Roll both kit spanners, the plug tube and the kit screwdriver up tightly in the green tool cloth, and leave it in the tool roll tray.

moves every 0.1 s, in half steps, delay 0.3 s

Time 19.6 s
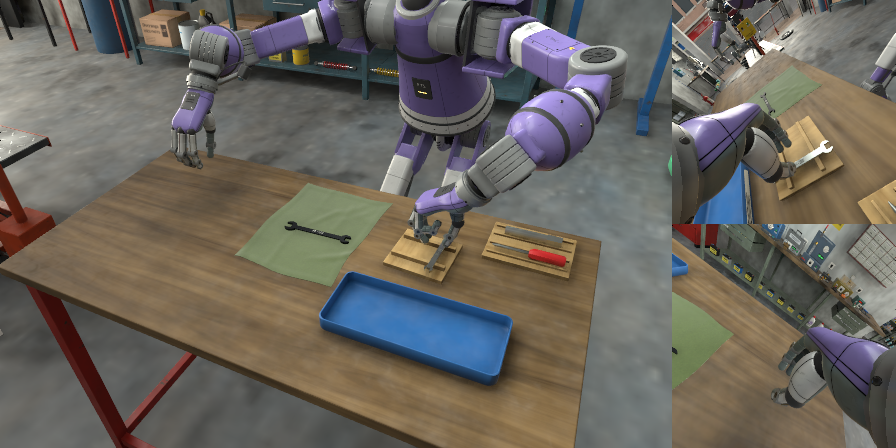C537 R425628487500600500458500409030t515524624i521570625m504569625r488570622e434603581 L544650436500600500587500450023t515472624i523434625m507435625r490460566e616587470

hold
hold
hold
Lt500498500i500502500m500503500
Lt500496500i500505500m500505500
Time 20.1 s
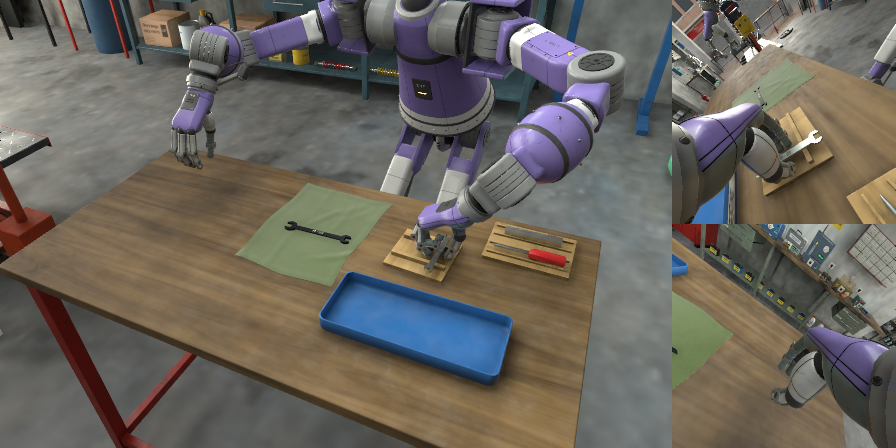C537 R425628487500600500458500409030t515524624i521570625m504569625r488570622e434603581 L545656437500600500587500450023t515472624i523434625m507435625r490460566e615589469

Lm500505500
Lt500497500i500505500m500505500
Lt500497500i500505500m500505500
Lt500497500i500505500m500505500
Lt499497500i500505500m500505500
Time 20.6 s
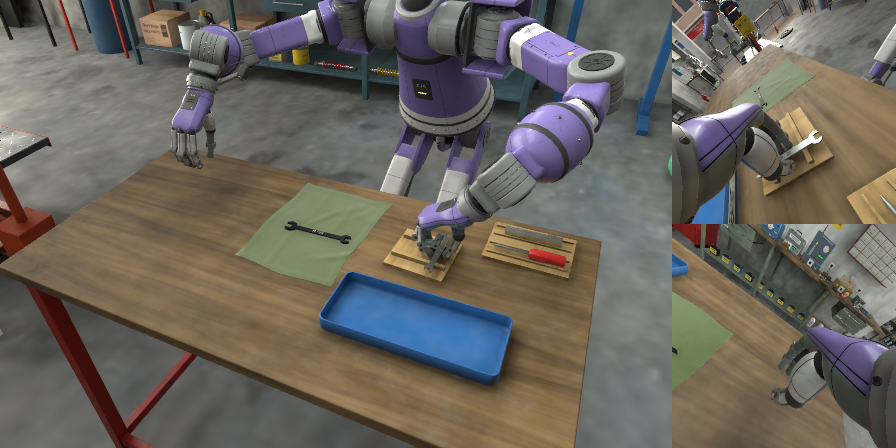C537 R425628487500600500458500409030t515524624i521570625m504569625r488570622e434603581 L545656437500600500587500450013t515468624i523439625m507440625r490460566e615589469

Lt499501500i500506500m499500500
Lt500497499i500502499m499502499
Lt501491497i499502498m499504497r500500498
Lm500504498r500500497
Lt501491498i499503499r500500497
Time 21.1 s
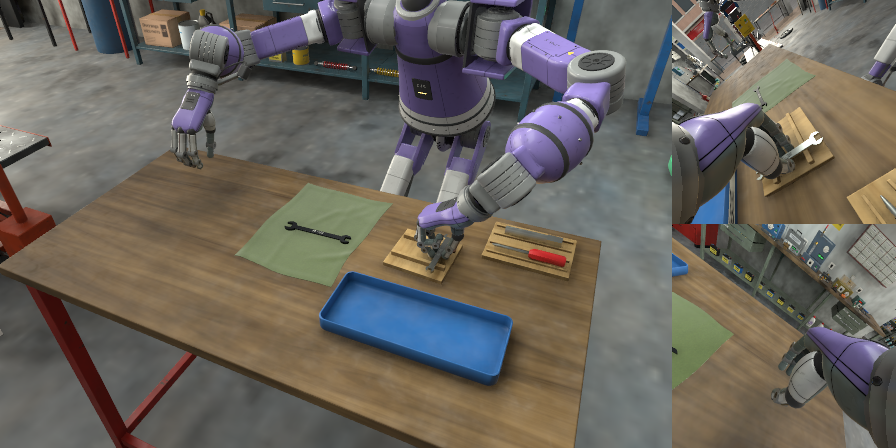C537 R425628487500600500458500409030t515524624i521570625m504569625r488570622e434603581 L545656437500600500587500450009t515468624i524445626m506444626r490460566e615589469

Lr500500497
Lr500500497
Lr500500497
hold
Lr500499498
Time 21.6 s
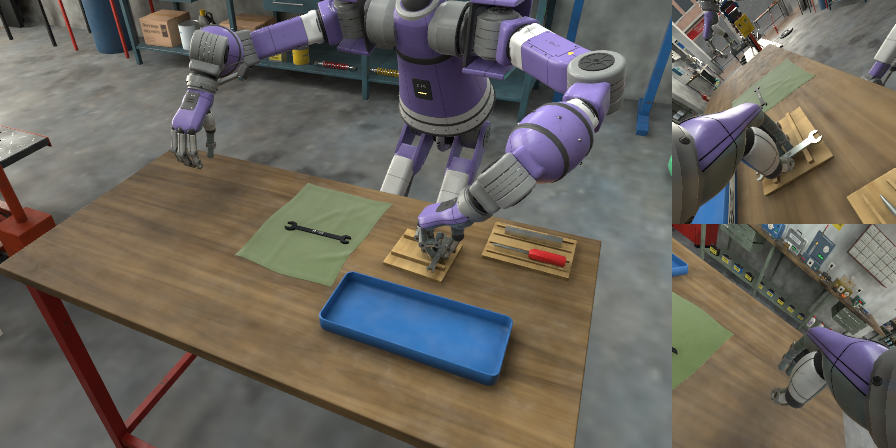C537 R425628487500600500458500409030t515524624i521570625m504569625r488570622e434603581 L545656437500600500587500450007t515466624i523444626m506444625r490460561e615589469

L500496500
L500478500
L500456500r500499499
L493446503500496500500
L483448508500492500500
L471464512500480500500r500499499
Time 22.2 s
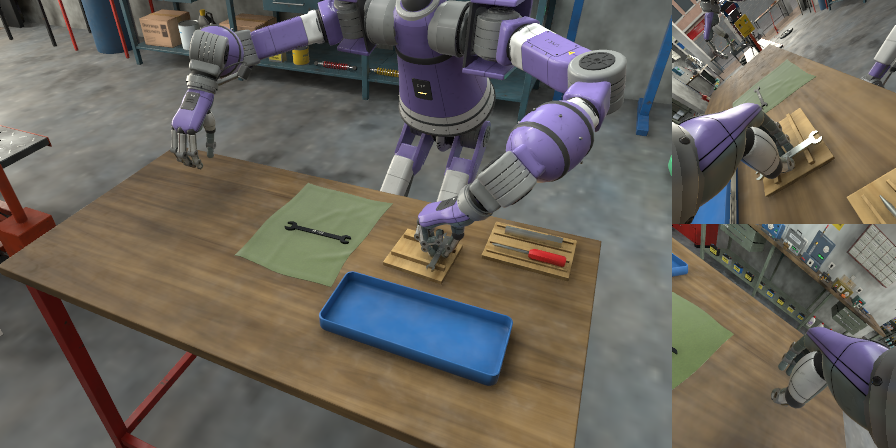C537 R425628487500600500458500409030t515524624i521570625m504569625r488570622e434603581 L545653437500600500587500450007t516466624i523444626m506444625r490459558e616587470

L465484513500468500500e509484504
L460496517502464501500e505480503
L455498518500464500500e497482501
L450500518500464500500
L450504518500464500500
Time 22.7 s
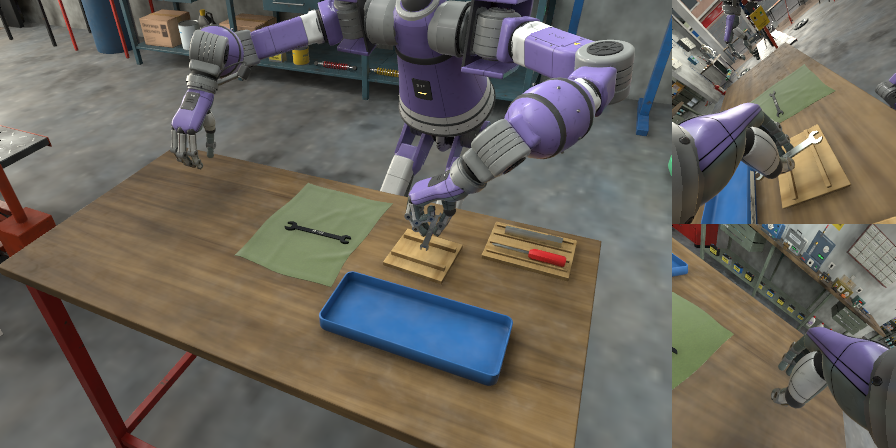C537 R425628487500600500458500409030t515524624i521570625m504569625r488570622e434603581 L538644439500600500594499467007t516466624i523444626m506444625r490457557e618582471

L451502521499462502500
L453500522499462502500
L453500522499462502500
L454500520500464500500
L454500520502464501500
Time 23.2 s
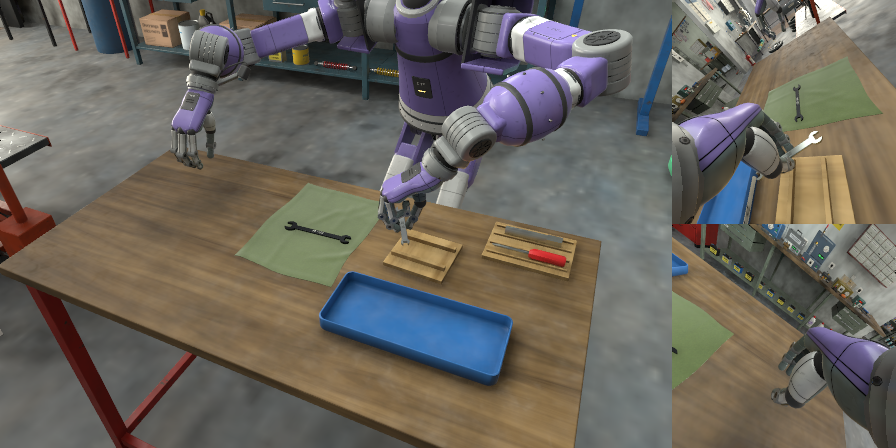C537 R425628487500600500458500409030t515524624i521570625m504569625r488570622e434602581 L526644444501600500600499498007t516466624i524444626m506444625r490457557e615579470

L452500519501462503500
L452500519500462500500
L449500520500462500500
L452500519500462500500
L451500521499462502500
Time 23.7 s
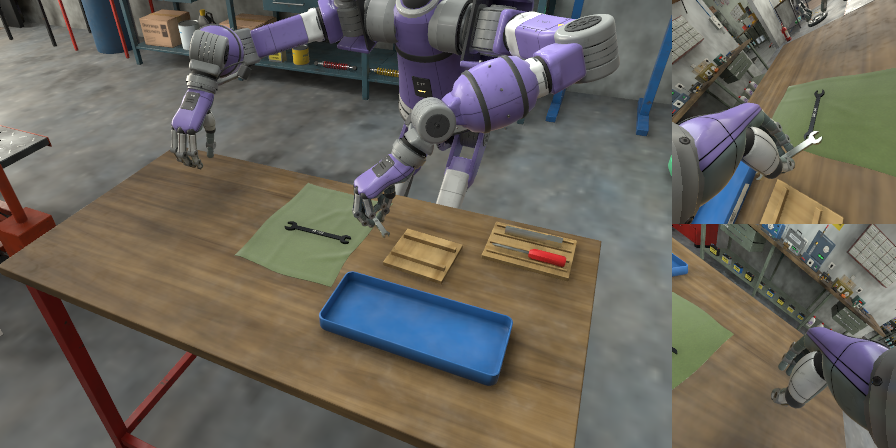C537 R425628487500600500458500409030t515524624i521570625m504569625r488570622e434602581 L511644450500600500594500535007t516466624i523444626m506444625r490457557e603571468

L454500520499462502500
L453502522500462500500
L453502522500464500500
L454502520500464500500
L458504518500462500500
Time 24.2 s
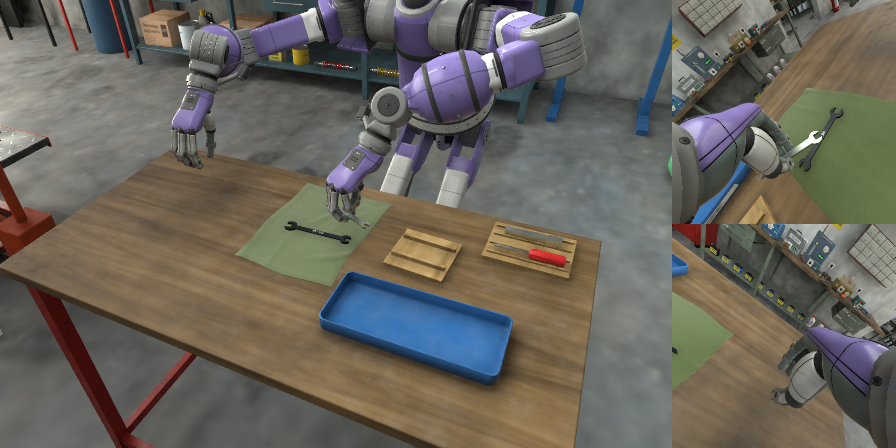C537 R425628487500600500458500409030t515524624i521570625m504569625r488570622e434602581 L498644456500600500575500566007t516466624i523444626m506444625r490457557e586571467

L463508517499466502500e434500514
L470524514500476500500
L477536509500486500500
L486538503
L497542501
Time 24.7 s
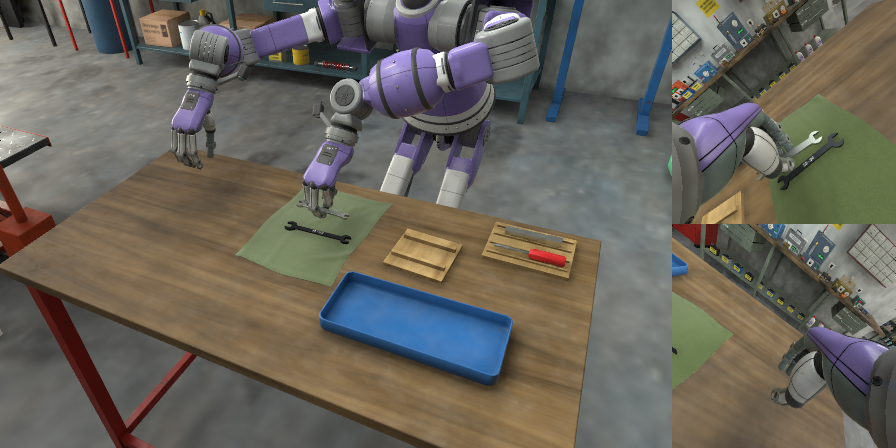C537 R425628487500600500457500409030t515524624i521570625m504569625r488570622e434603581 L487646461500600500550500587007t516466624i524444626m506444625r490457557e568572470

L500536500
L500526500
L499516502
L500506500
hold
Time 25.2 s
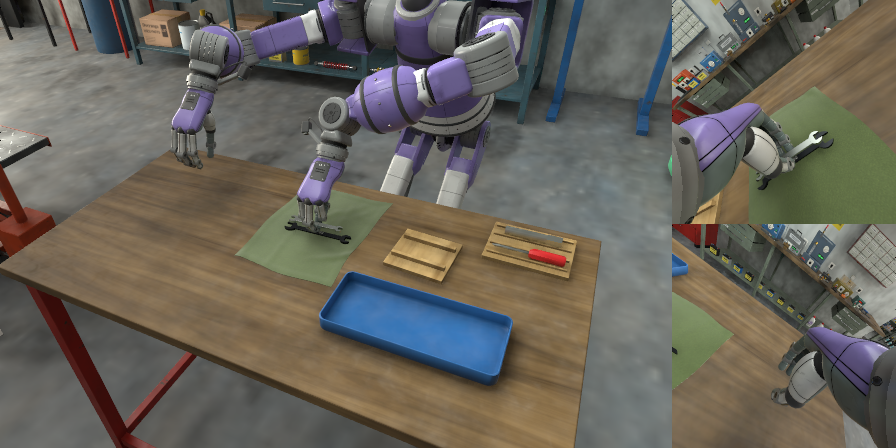C537 R425628487500600500458500409030t515524624i521570625m504569625r488570622e434603581 L484656461500600500546500589007t516466624i523444626m506444625r490457557e565579470

hold
Lt501494499m500503500
Lt500498500i500501500m500501500
Lt500501500i500499500m500500499
Li500498500m500499499
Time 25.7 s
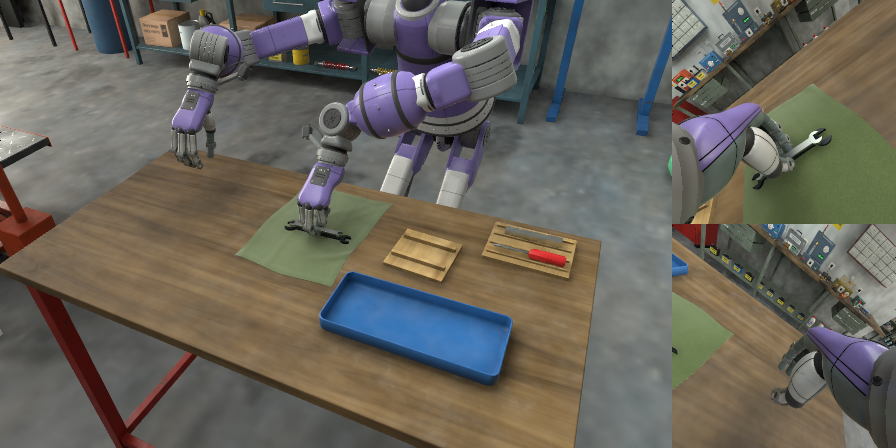C537 R425628487500600500458500409030t515524624i521570625m504569625r488570622e434603581 L484658461500600500546500589007t516466624i523444626m506444625r490457557e564579470

Lt500502500i500498500m500498500
Lt500502500i500497500m500497500
Lt500505500i500493500m500492500r500501502
Lt500510500i500488500m500487500r500501505
Lr500502506
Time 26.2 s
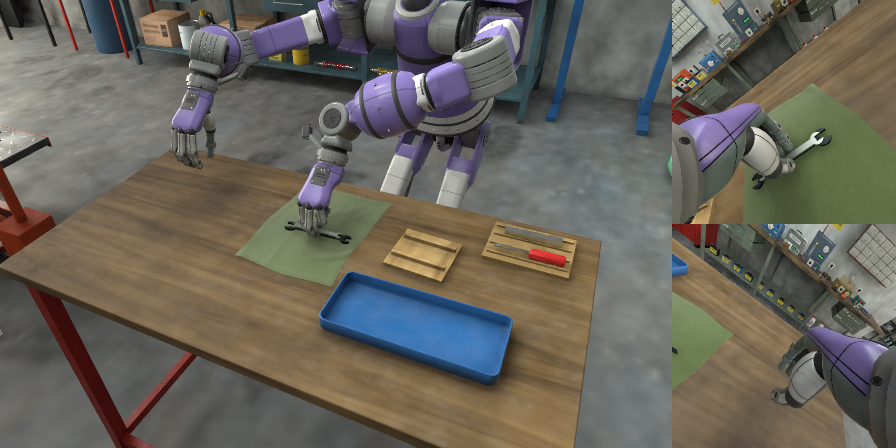C537 R425628487500600500458500409030t515524624i521570625m504569625r488570622e434603581 L484658461500600500546500589011t515468625i524441626m506442625r490457557e564579470

Lt500505500r500501505
Lr500501504
Lr500500503
hold
Lr500500501
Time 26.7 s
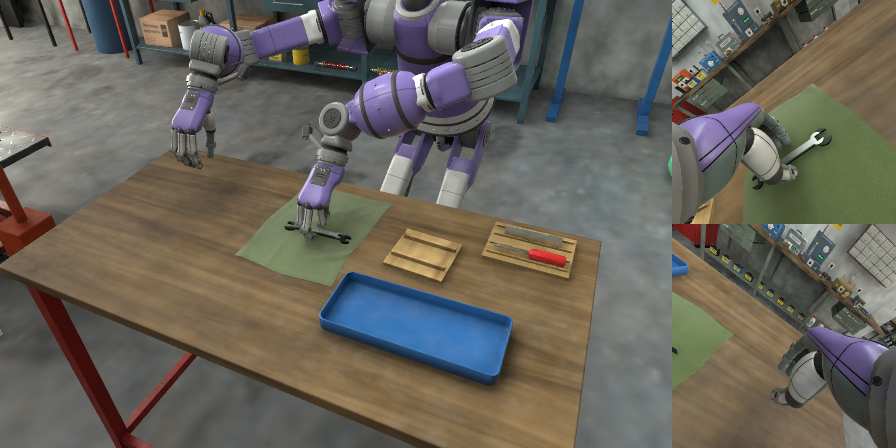C537 R425628487500600500458500409030t515524624i521570625m504569625r488570622e434603581 L484658461500600500546500589034t515478625i524429626m506429625r490460564e564579470

L500496500
L499478502e501478503
L502456501e503466502
L523446498
L547450494
L572464487
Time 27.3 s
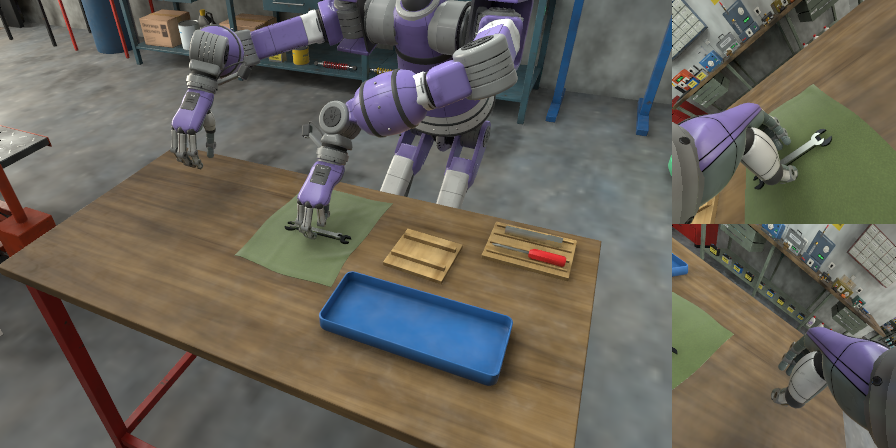C537 R425628487500600500458500409030t515524624i521570625m504569625r488570622e434603581 L484654461500600500546501589034t515478625i524429626m506429625r490460566e565575470

L590486487
L602496485e601490491
L604498484e601494499
L604500484e604500505
L602498482e608502513
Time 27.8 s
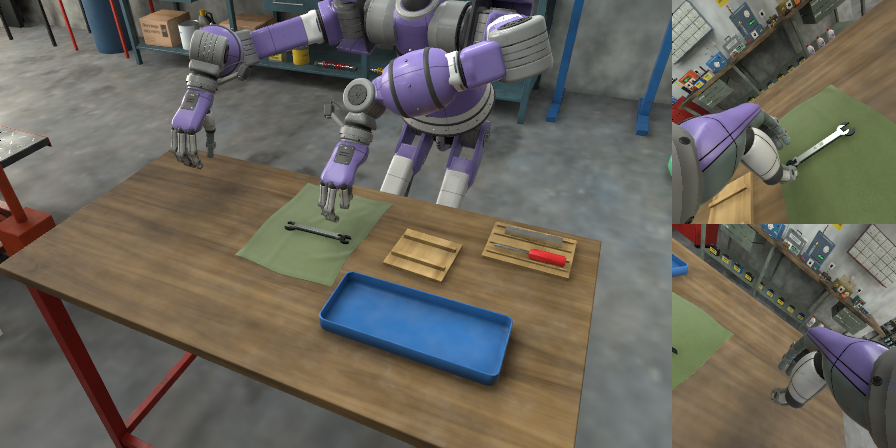C537 R425628487500600500458500409030t515524624i521570625m504569625r488570622e434603581 L499645459499600500546501589034t515478625i524429626m506429625r490460566e581571467

L599496483e606508521
L601494484e615522529
L602494485e615536539
L602498485e612544548
L600498486e603548557
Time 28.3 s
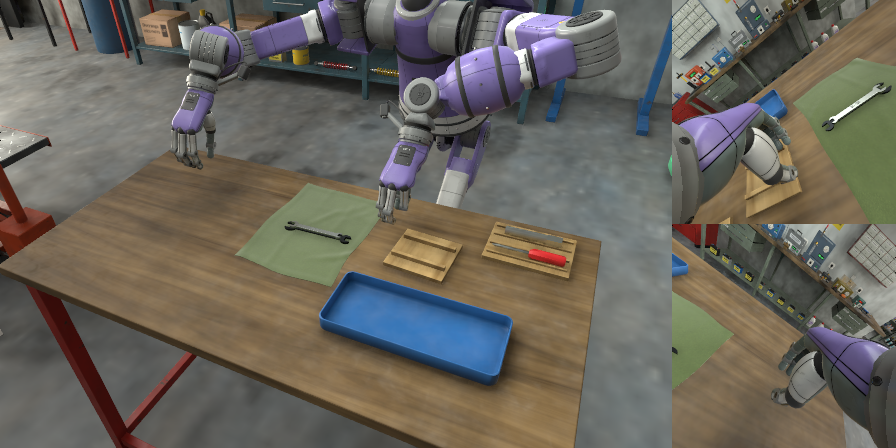C537 R425628487500600500458500409030t515524624i521570625m504569625r488570622e434603581 L530644454499600500547501589034t515478625i524429626m506429625r490460566e617572471

L600498486
L604496484
L601494484
L599494483
L603496481
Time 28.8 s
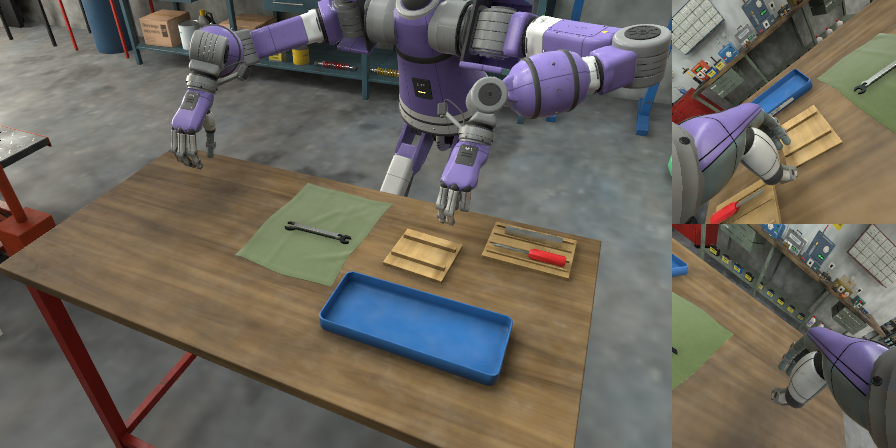C537 R425628487500600500458500409030t515524624i521570625m504569625r488570622e434603581 L555643451500600500546500589034t515478625i524429626m506429625r490460566e641583484

L600496481e543540578
L596498484e533536571
L579498489e522528557
L555498493e514520540
L531502496
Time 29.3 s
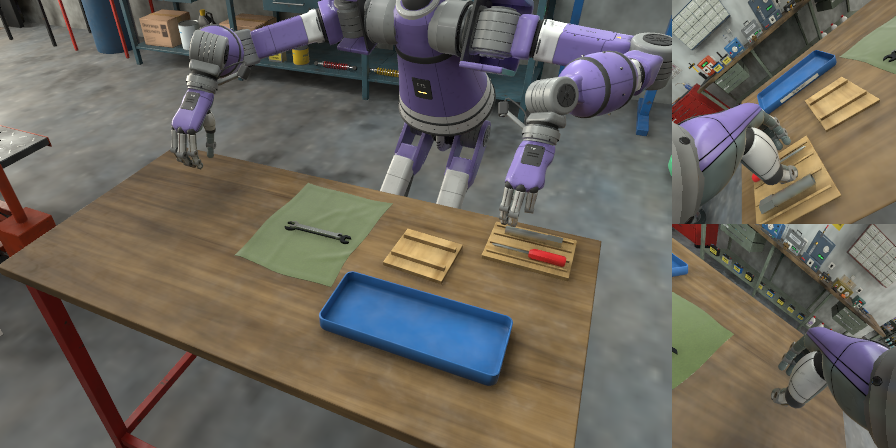C537 R425628487500600500458500409030t515524624i521570625m504569625r488570622e434603581 L583642446499600500546500589034t515478625i524429626m506429625r490460566e659594507

hold
hold
hold
L495520508
L489542517
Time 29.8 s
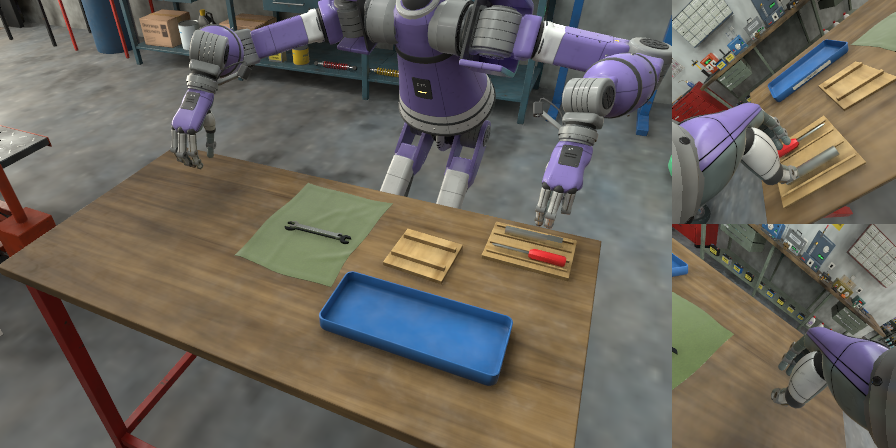C537 R425628487500600500458500409030t515524624i521570625m504569625r488570622e434603581 L596642444500600500546500589034t515478625i524429626m506429625r490460566e663599517

L487548516
L490546512
L495540508
L498532503
L499518502
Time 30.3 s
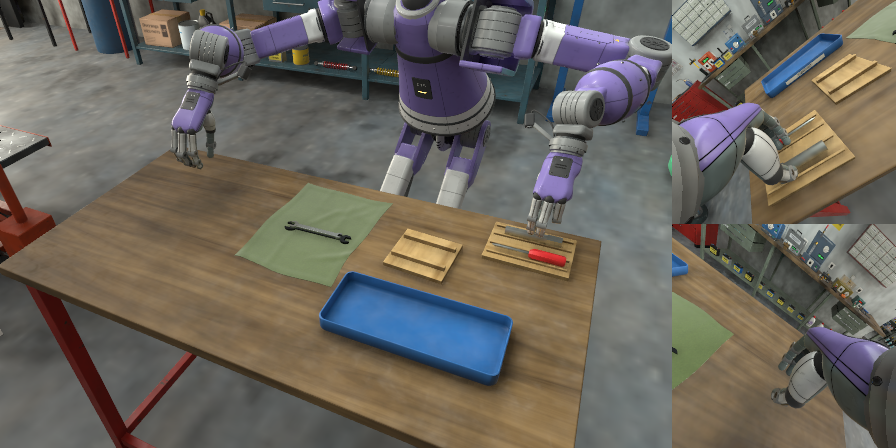C537 R425628487500600500458500409030t515524624i521570625m504569625r488570622e434603581 L594650447500600500546500589034t515478625i524429626m506429625r490460566e663598517

L500508500
hold
L500500500
Lt500496500i500504500m500503500
Lt500494500i500506500m500505500
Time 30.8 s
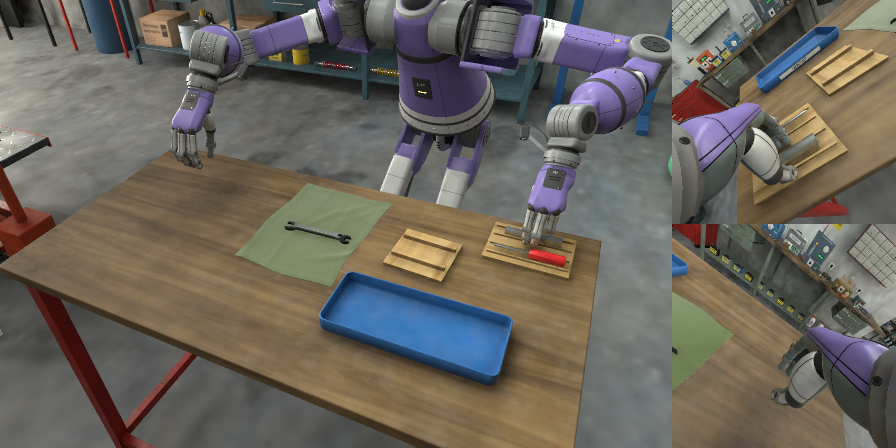C537 R425628487500600500458500409030t515524624i521570625m504569625r488570622e434603581 L594656448500600500546500589034t515478625i524429626m506429625r490460566e663598517

Li500506500m500505500
Lt500495500i500507500m500506500
Lt500495500i500507500m500506500
Lt500495500i500507500m500506500
Lt499500500i500507500m500503500
Lt500497499i500503499m500502499
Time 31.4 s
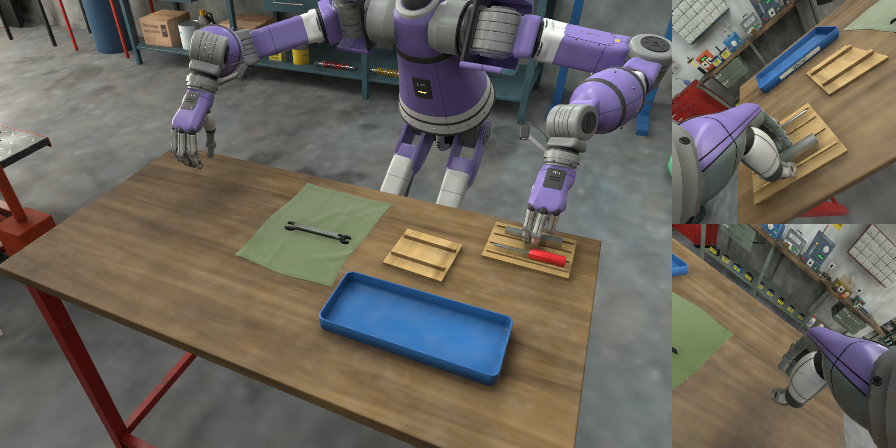C537 R425628487500600500458500409030t515524624i521570625m504569625r488570622e434603581 L593656448500600500546500589020t515472625i524437626m506436626r490460566e663598517

Lt500492498i499504498m500504498r500500499
Lt501487496i499506497m499505497r500500497
Lt501485496i498507497m499507497
Lr500500497
Lr500500497
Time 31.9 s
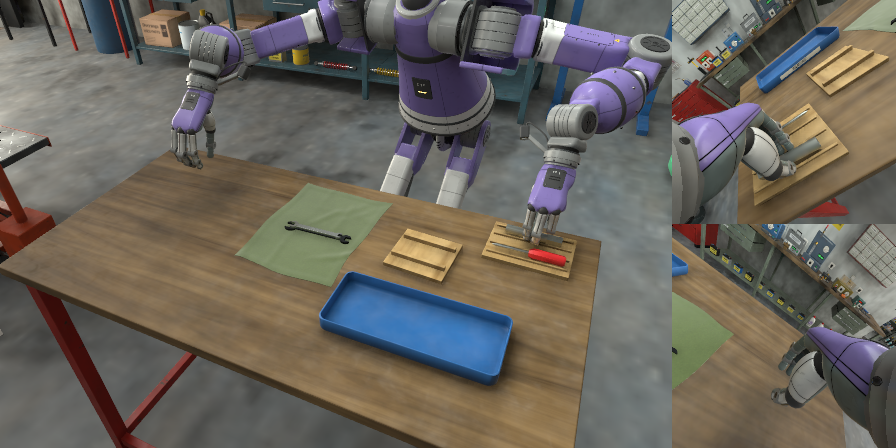C537 R425628487500600500458500409030t515524624i521570625m504569625r488570622e434603581 L593656448500600500546500589017t515472625i524441626m507438626r490460566e663598517

L500498500
L502480501r500500497e500508504
L497458501e501510506
L484444502r500499497
L468448505498500499500i500502500
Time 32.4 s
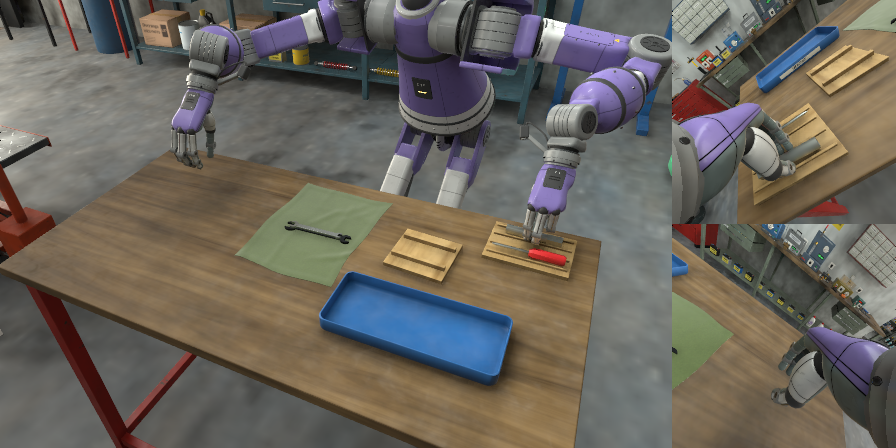C537 R425628487500600500458500409030t515524624i521570625m504569625r488570622e434603581 L593656448500600500546500589017t514471625i523441626m506438626r490460561e663598517

L438466508497500501500i500502500r500499498
L512514496502500501500t499505503i501500502m501501502r500501509
L545524493503500499500t499504503i501501501r500501509
Lt499501502i501503501m500502502e505510518
Lt500497501m500504501
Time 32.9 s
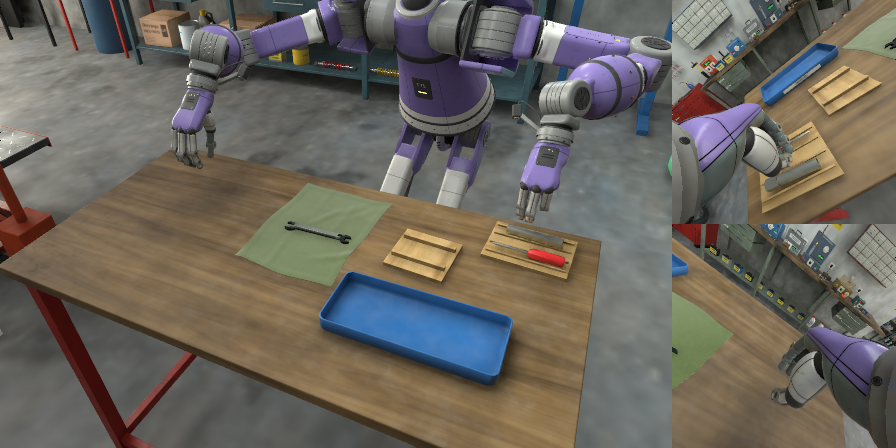C537 R425628487500600500458500409030t515524624i521570625m504569625r488570622e434603581 L585644449500600499547501588000t516458622i523447624m506445623r490459557e662597514

Lt500495500m500504500
Lt500497500i500500499m500502500
Lt500504500i501494500m500494500
Lt500513500i501487501m500487500
Lt500517500i500484501m500483500
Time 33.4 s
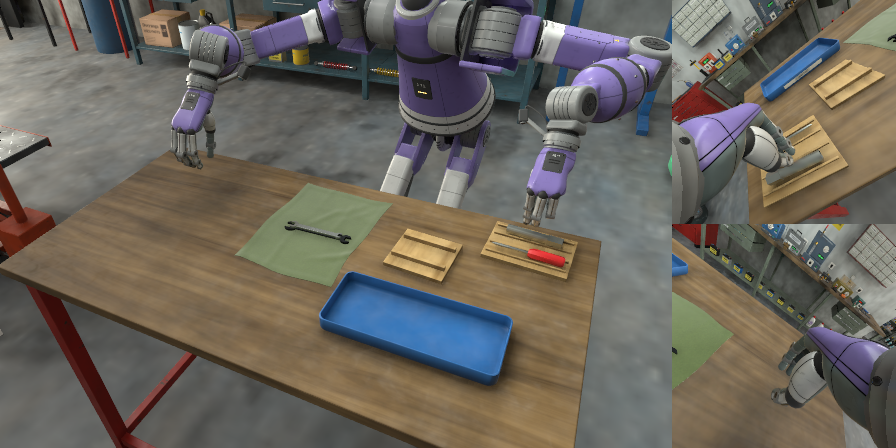C537 R425628487500600500458500409030t515524624i521570625m504569625r488570622e434603581 L591647448500600500546500589000t515460625i524449626m506449626r490460566e662598516

Li499486500m500487500
Li499492499
hold
hold
hold
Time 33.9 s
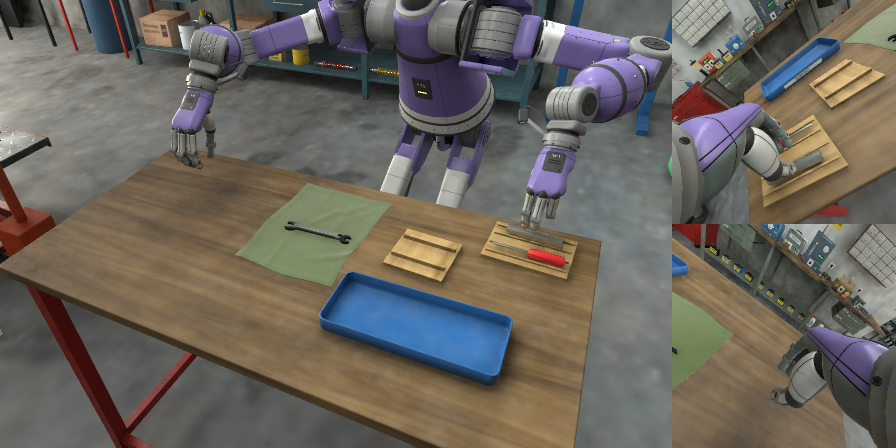C537 R425628487500600500458500409030t515524624i521570625m504569625r488570622e434603581 L592647448500600500546500589027t515474625i524433626m506432626r490460566e662598516

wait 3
L502502501500502500500
L504506500500506500500
L510512499500512500500
L512516500500514500500
L510520499500514500500
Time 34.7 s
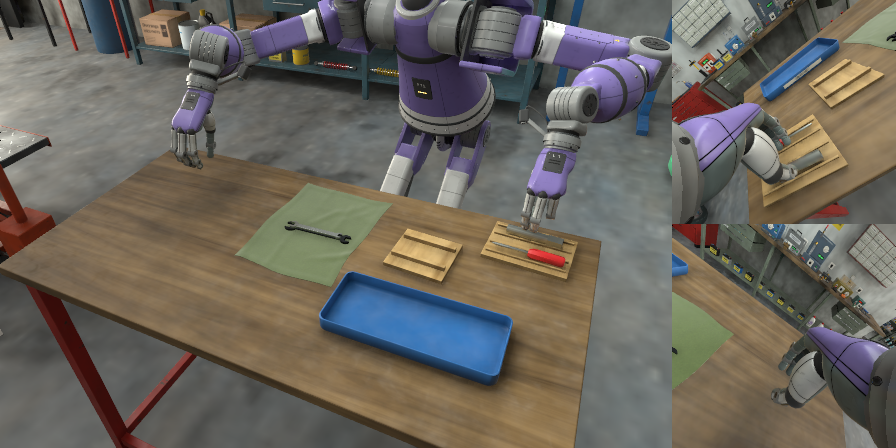C537 R425628487500600500458500409030t515524624i521570625m504569625r488570622e434603581 L592647448500600500548500588032t515477625i524430625m506430626r490460566e663598517

L507522500
L504524500
L502524501e497506498
L499520502e498506499
L498510499500500500500
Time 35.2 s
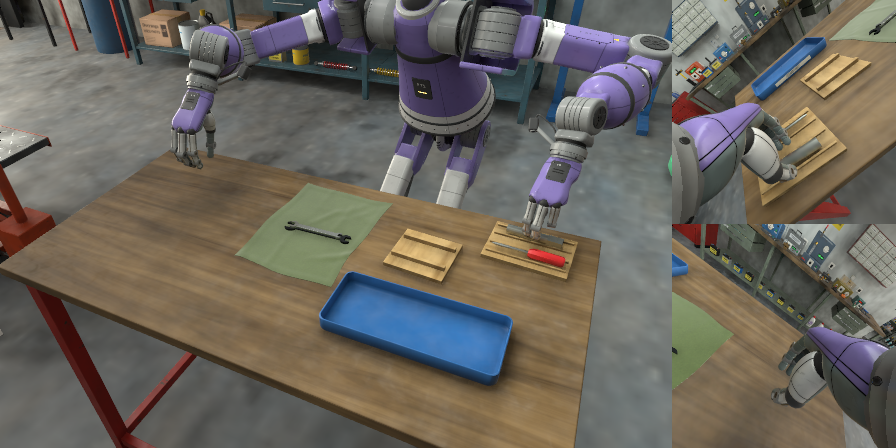C537 R425628487500600500458500409030t515524624i521570625m504569625r488570622e434603581 L594653448500600500556500583032t515477625i524430625m506430626r490460566e663598519

hold
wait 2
Lt500494500i500504500m500505500
Lt500493500i500505500m500506500
Lt500493500i500505500m500506500
Lt500494500i500505500m500506500
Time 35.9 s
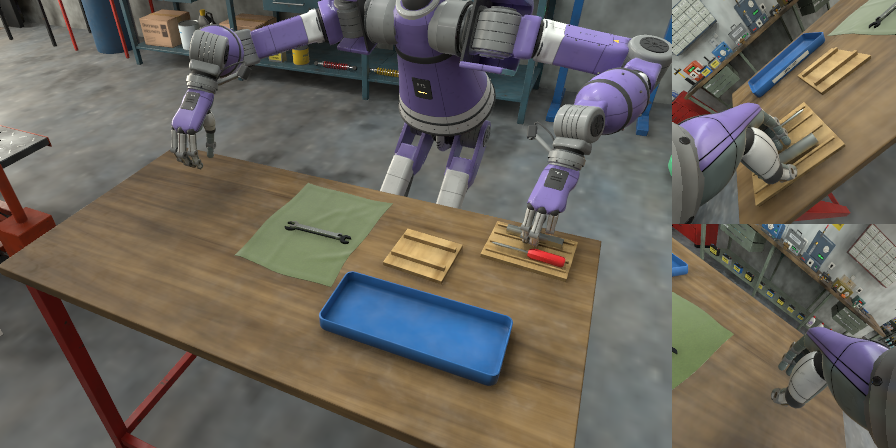C537 R425628487500600500458500409030t515524624i521570625m504569625r488570622e434603581 L594656448500600500556500583032t515477625i524430625m506430626r490460566e663599518

Lt500494499i500505500m500507499
Lt500497500i500505500m500502499
Lt500495498i500502499m500504498
Lt501490497i499504498m499506497r500500498
Lt501485496i499506498m499509497r500500497
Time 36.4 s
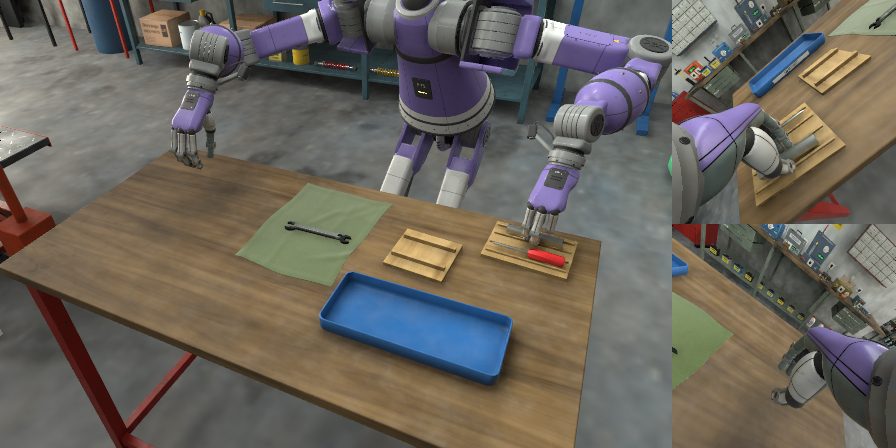C537 R425628487500600500458500409030t515524624i521570625m504569625r488570622e434603581 L594655448500600500556500583018t515469625i524437626m507436627r490460566e663599518

Lt501484496i499507498r500500497
Lr500500497
Lt502486495
Lt501491497i499504499m500505498r499500500
Lt501499498i500499499m500501498r500500503
Lt500503500i500497500m500498499r500500504
Lt500504500i500497500
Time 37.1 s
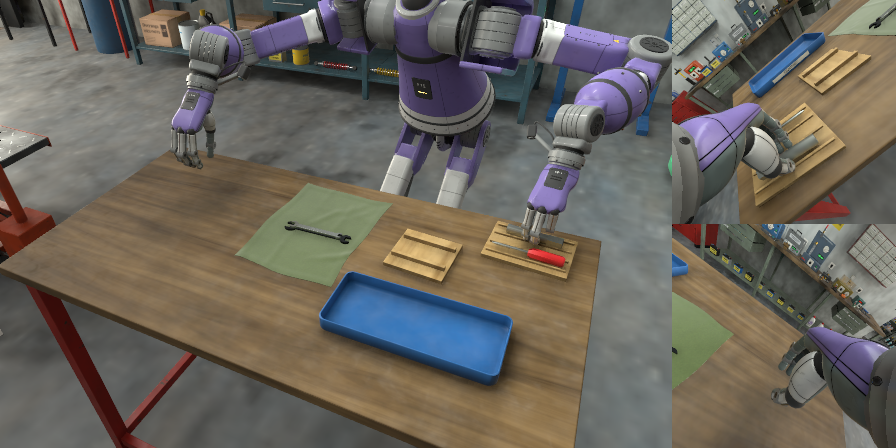C537 R425628487500600500458500409030t515524624i521570625m504569625r488570622e434603581 L594656448500600500556500583018t515469625i524437626m506436626r490460561e663599518

Lt500504500i500497500m500498500r500500502
Lt500504500m500499500
L500496500t500501500i500499500
Li500501500
Li500501500
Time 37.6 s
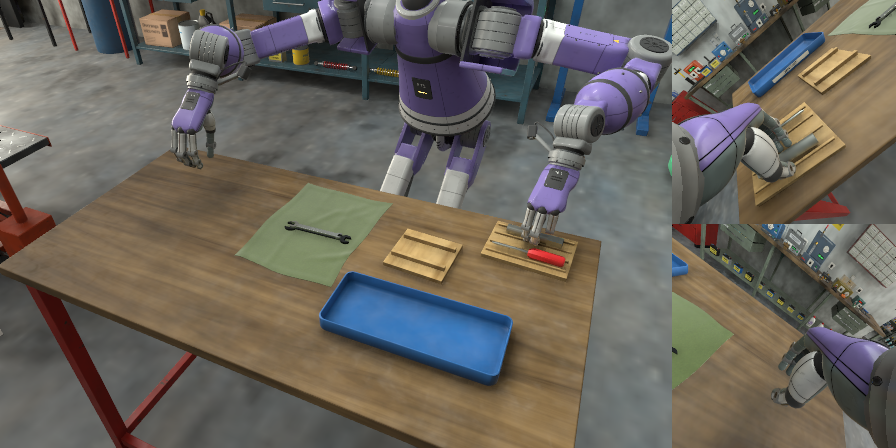C537 R425628487500600500458500409030t515524624i521570625m504569625r488570622e434603581 L594656448500600500556500583024t515473624i524433625m506433625r490460566e663599518

L500498500
hold
hold
Lt500496500i500503500m500504500
Lt500495500i500504500m500505500
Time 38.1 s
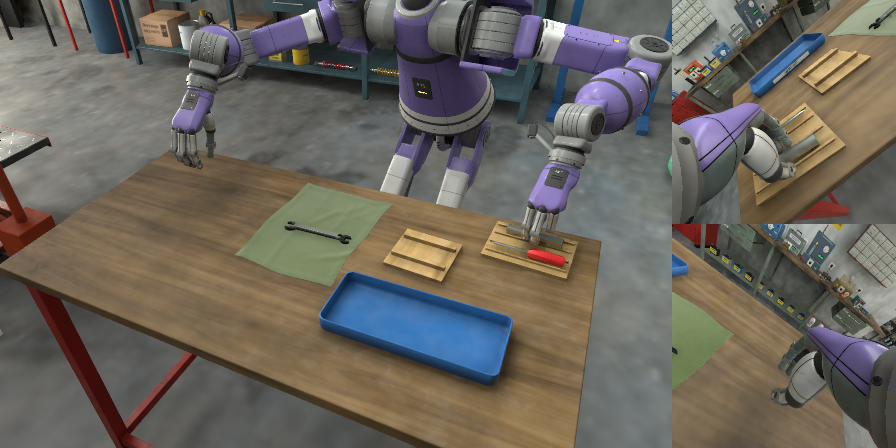C537 R425628487500600500458500409030t515524624i521570625m504569625r488570622e434603581 L594655448500600500556500583025t515473624i524434625m506433625r490460566e663599518

Lt500495500i500504500m500505500
Lt500496500i500504500m500505500
Lt500496500i500504500m500505500
Lt500501500i500502500m500500499
Lt501495498m500502498r500500499
Lt501490497i499503499m500504498r500500497
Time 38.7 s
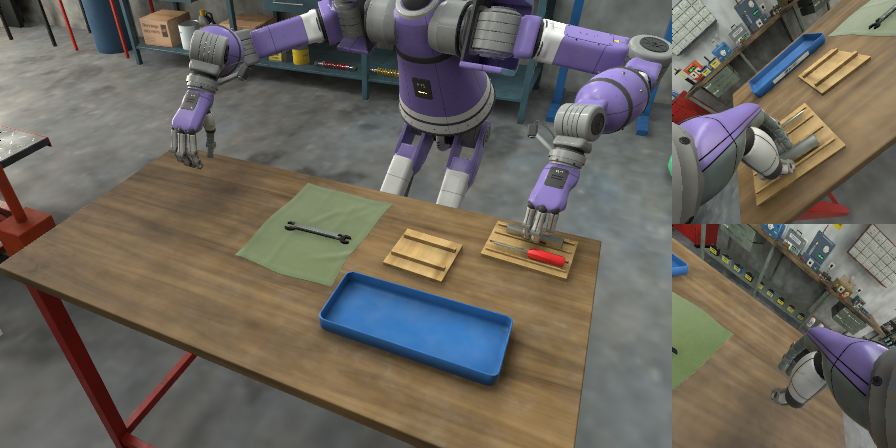C537 R425628487500600500458500409030t515524624i521570625m504569625r488570622e434603581 L594655448500600500556500583014t515468625i524439625m506439626r490460566e663599518

Lt501486496i499505498m500506498
Lr500500497
Li499506498r500500497
Lm499506498
Lr500500497
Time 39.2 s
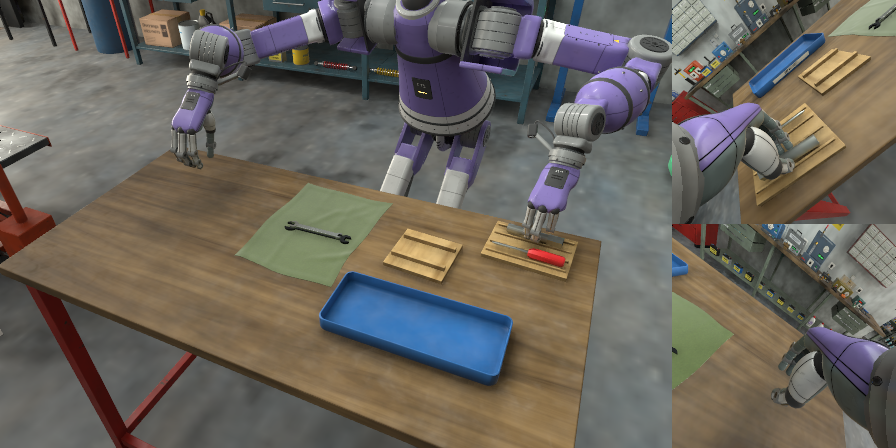C537 R425628487500600500458500409030t515524624i521570625m504569625r488570622e434603581 L594655448500600500556500583012t515467624i524440625m507440625r490460564e663599518

hold
Lr500499497
hold
hold
L500476500r500499498
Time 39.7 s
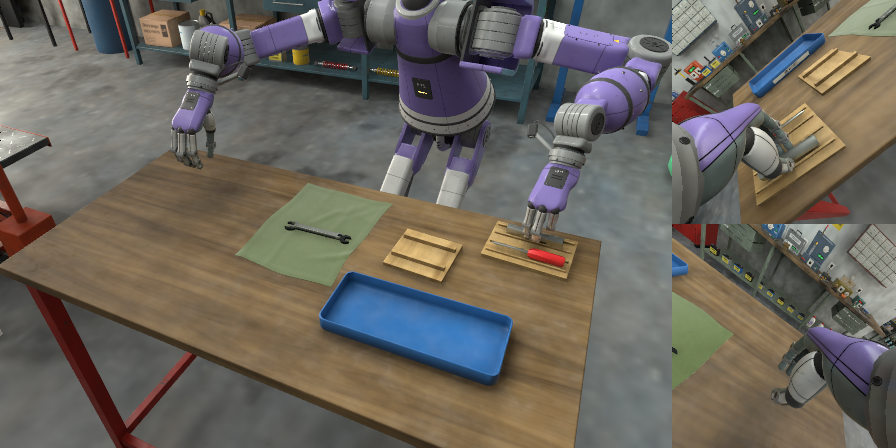C537 R425628487500600500458500409030t515524624i521570625m504569625r488570622e434603581 L594655448500600500556500583011t515467624i524440625m506440625r490459559e663599518

L496454502
L477448506
L451452509497498501500e489494469
L424470511496496502500e480484446
L404488512496496502500e468470424
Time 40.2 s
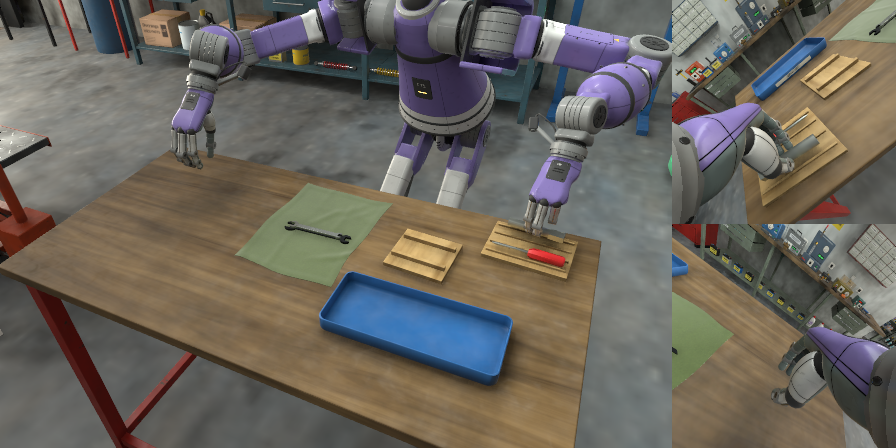C537 R425628487500600500458500409030t515524624i521570625m504569625r488570622e434603581 L594650448500600500556500583011t515467624i524440625m506440625r490458556e663598519

L396500516496496502500e456464414
L393502519496496502500
L392502520495496504500
L396502521495496504500
L394502520
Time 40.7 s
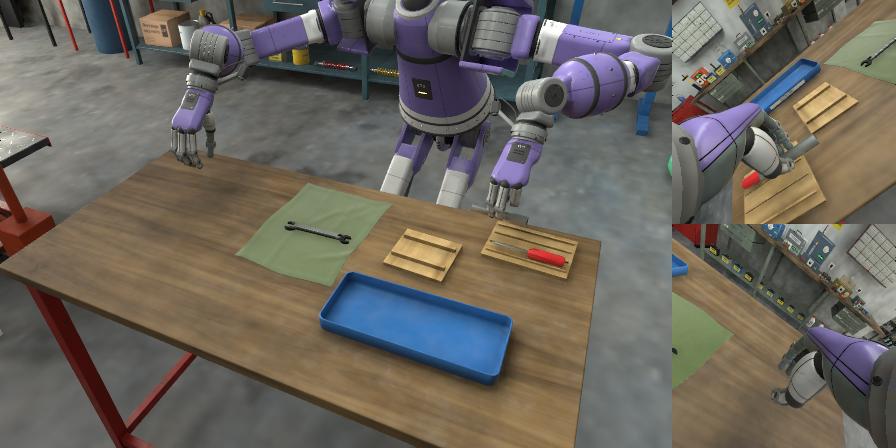C537 R425628487500600500458500409030t515524624i521570625m504569625r488570622e434603581 L570643452499600496553504585011t515467624i524440625m506440625r490458556e653589497

L395502518496496502500e388460418
L394500520495496504500e378464431
L393498521495496504500e372474444
L392498520495496504500e369482456
L392498516495496504500e375486469
